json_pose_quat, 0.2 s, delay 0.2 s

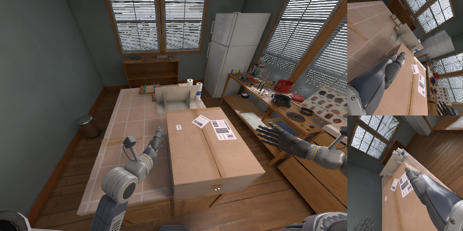R 426 -378 1277, 27 95 -14, 87 -30 -38, 28, tips 55 104 74, 26 141 100, 4 153 102, -18 145 98, -40 123 85. L 404 -1 1277, 38 -91 -15, -83 -41 38, 30, tips 55 -104 74, 27 -144 97, 5 -154 102, -18 -145 97, -40 -122 85. Base. Head 0 41. Camera 116 1 1672, 75 0 -66, 0 -100 0
{"right": {"position": [0.426, -0.378, 1.277], "rotation": [0.490, -0.680, -0.330, -0.433], "gripper": 0.028, "thumb": [0.055, 0.104, 0.074], "index": [0.026, 0.141, 0.100], "middle": [0.004, 0.153, 0.102], "ring": [-0.018, 0.145, 0.098], "little": [-0.040, 0.123, 0.085]}, "left": {"position": [0.404, -0.001, 1.277], "rotation": [0.461, 0.700, -0.288, 0.464], "gripper": 0.030, "thumb": [0.055, -0.104, 0.074], "index": [0.027, -0.144, 0.097], "middle": [0.005, -0.154, 0.102], "ring": [-0.018, -0.145, 0.097], "little": [-0.040, -0.122, 0.085]}, "base": [0.000, 0.000, 0.000], "head": [0.001, 0.721]}

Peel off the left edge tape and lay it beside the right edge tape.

{"right": {"rotation": [0.490, -0.680, -0.331, -0.434], "index": [0.027, 0.144, 0.096], "middle": [0.004, 0.154, 0.102], "ring": [-0.018, 0.144, 0.098], "little": [-0.040, 0.122, 0.085]}, "left": {"gripper": 0.029, "index": [0.027, -0.143, 0.097], "middle": [0.004, -0.153, 0.102], "ring": [-0.018, -0.145, 0.098]}, "base": [0.004, -0.059, 0.088], "head": [0.001, 0.720]}
